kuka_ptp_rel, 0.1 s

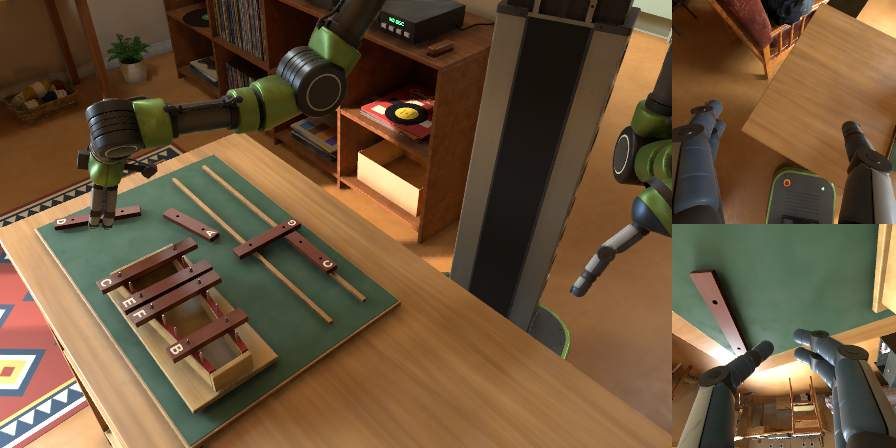R joints 30 33 64 -43 -87 -74, 594 -619 87, 25 -23 -94, 66 75 -1, 21, tips 0 -20 146, 12 19 147, -12 18 147. L joints 20 -4 137 49 -103 88, 491 260 237, 59 6 -81, 10 -100 0, 126, tips 0 75 145, 12 -74 147, -12 -74 147. Torso joints 643. Base. Camera 1075 168 752, -66 -38 -65, -50 86 0

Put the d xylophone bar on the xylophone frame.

R: PTP_REL {A1 1.79, A2 3.26, A3 -6.51, A4 0.42, A5 -0.10, A6 -1.77}
R: GRIP(21.2)
